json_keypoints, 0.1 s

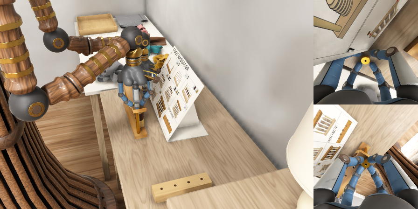R 432 -60 182, 0 0 -100, -99 15 0, 23, tips 0 -21 179, 22 0 178, 0 21 179, -21 0 179. L 550 307 18, 0 0 -100, -21 -98 0, 44, tips 0 32 179, 32 0 179, 0 -32 179, -32 0 179. Base. Camera 255 -1028 836, 22 80 -56, 96 -27 -2
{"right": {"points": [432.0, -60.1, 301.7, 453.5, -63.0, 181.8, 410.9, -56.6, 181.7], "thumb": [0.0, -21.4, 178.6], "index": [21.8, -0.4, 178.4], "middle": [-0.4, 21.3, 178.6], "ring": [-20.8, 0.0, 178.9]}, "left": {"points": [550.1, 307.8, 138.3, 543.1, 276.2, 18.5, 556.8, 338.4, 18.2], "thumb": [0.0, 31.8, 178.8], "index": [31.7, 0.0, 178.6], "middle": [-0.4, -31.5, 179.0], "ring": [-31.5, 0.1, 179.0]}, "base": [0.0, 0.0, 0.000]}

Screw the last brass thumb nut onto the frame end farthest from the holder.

{"right": {"points": [432.2, -60.5, 301.1, 446.3, -62.4, 181.1, 418.2, -58.2, 181.1], "thumb": [0.0, -7.0, 170.8], "index": [2.8, -1.6, 168.3], "middle": [-0.4, 2.1, 168.3], "ring": [1.2, -1.0, 165.9]}, "left": {"points": [549.9, 307.8, 137.3, 543.3, 277.8, 17.5, 556.2, 336.3, 17.1], "thumb": [0.0, 28.8, 178.8], "index": [29.7, 0.0, 178.6], "middle": [0.5, -28.6, 179.0], "ring": [-28.5, 0.1, 179.0]}}
